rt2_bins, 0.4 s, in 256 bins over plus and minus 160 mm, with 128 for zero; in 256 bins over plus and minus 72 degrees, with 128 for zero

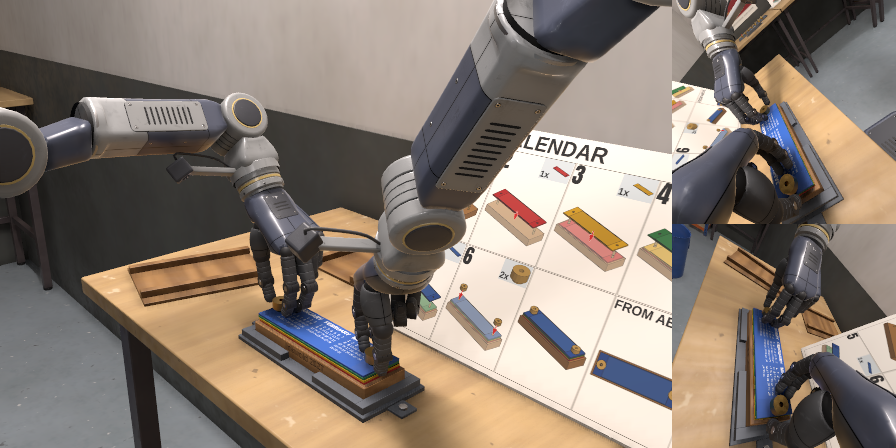R 381 -90 55, 1 0 -100, 52 85 1, 32, tips 15 23 124, 23 70 126, 7 70 125, -10 39 63, -22 39 58. L 378 86 57, -1 0 -100, -1 100 0, 32, tips 15 -23 125, 24 -70 126, 6 -70 125, -10 -40 65, -22 -40 58. Base. Camera -85 -575 441, 61 72 -33, 76 -65 -1

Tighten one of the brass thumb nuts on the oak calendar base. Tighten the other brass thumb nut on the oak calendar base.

0 128 128 128 127 128 203 171 128 128 128 128 128 128 128 128 128 128 128 129 128 128 128 129 128 127 129 127 203 172 128 128 128 128 128 128 128 128 128 128 128 128 128 128 128 128 128 128
